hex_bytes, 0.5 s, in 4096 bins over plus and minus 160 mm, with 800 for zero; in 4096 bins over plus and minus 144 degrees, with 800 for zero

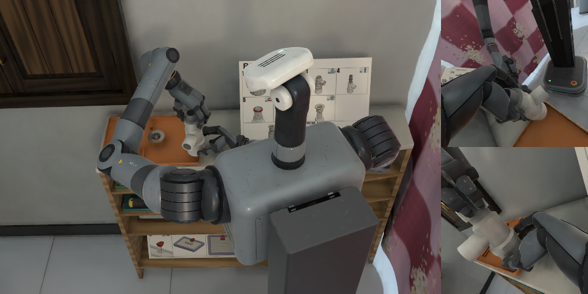R -138 1265 1115, -94 30 -13, -14 0 99, 51, tips 17 12 124, 27 80 125, 6 79 125, -14 42 57. L -154 1148 1113, 1 100 0, -92 1 39, 42, tips 17 -16 124, 26 -75 125, 6 -75 125, -13 -41 61. Base. Camera 1325, -4 75 66, 100 6 0

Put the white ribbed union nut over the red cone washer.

800800800800800800A0B8008008008008008008008008008008008007FD8067F68017FD8BD73D7F78AB80D80977F807800776809800803811800800800
